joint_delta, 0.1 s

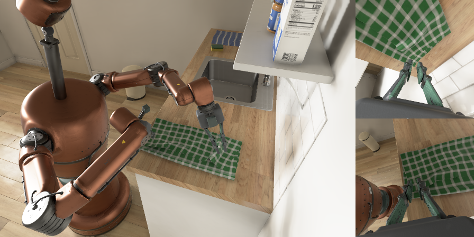R joints 100 63 -53 102 -62 77 -25, 542 -9 997, 0 58 -82, 100 1 0, 16. L joints 119 35 -70 63 88 -83 -10, 859 4 1012, 41 -15 -90, 84 44 31, 17. Torso joints 175. Camera 895 -621 1721, -25 70 -67, 95 33 -1

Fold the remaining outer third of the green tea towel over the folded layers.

R572444446465462566545500 L443541537540510577660500
